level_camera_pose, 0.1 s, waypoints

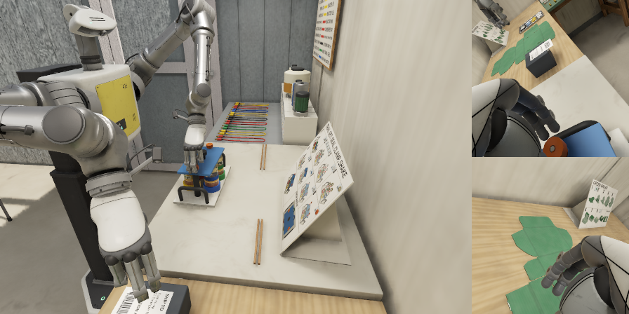R -162 365 288, 0 100 0, 45 0 -89, 40, tips 14 23 134, 26 79 135, 7 78 135, -11 44 71. L -161 442 794, 1 100 -1, 1 1 100, 35, tips 14 -25 134, 26 -76 135, 7 -76 135, -11 -44 68. Base. Camera 583, -1 46 89, 100 2 0
R460591322500600500545500411040t500500500i500500500m500500500r500500500 L460610449501600499501501600035t500500500i500500500m500500500r500500500 B500500500

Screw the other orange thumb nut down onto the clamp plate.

R460591322500600500545500411041r500500499 L460610450501600501441500581035t500499500r500501503
